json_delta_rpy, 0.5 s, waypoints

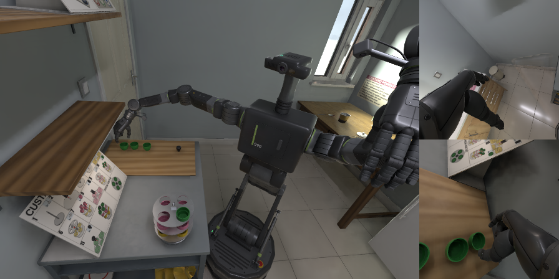R 281 -792 91, 0 -17 -99, 100 0 0, 40, tips 15 9 124, 15 84 125, 6 44 74, -10 40 66, -21 39 60. L 419 243 580, 0 0 -100, -100 0 0, 96, tips 15 12 123, 21 -106 124, 4 -106 125, -13 -107 122, -28 -104 102. Base. Camera 823 132 783, -72 -42 -56, -55 83 9

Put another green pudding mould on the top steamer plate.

{"right": {"position": {"x": -3.2, "y": -9.5, "z": -10.6}, "rotation": {"roll": -0.3, "pitch": -0.1, "yaw": -0.3}, "thumb": {"thumb_x": -0.9, "thumb_y": 0.9, "thumb_z": 0.0}, "index": {"index_x": 0.0, "index_y": 0.2, "index_z": 0.0}, "middle": {"middle_x": 0.0, "middle_y": -0.1, "middle_z": -0.2}, "ring": {"ring_x": 0.0, "ring_y": 0.1, "ring_z": 0.3}, "little": {"little_x": 0.2, "little_y": -0.1, "little_z": -0.1}}, "left": {"position": {"x": 0.4, "y": 0.6, "z": -0.3}, "rotation": {"roll": 0.0, "pitch": 0.1, "yaw": 0.0}}, "base": {"forward": 0.2, "left": 0.1, "turn_left": 0.0}}
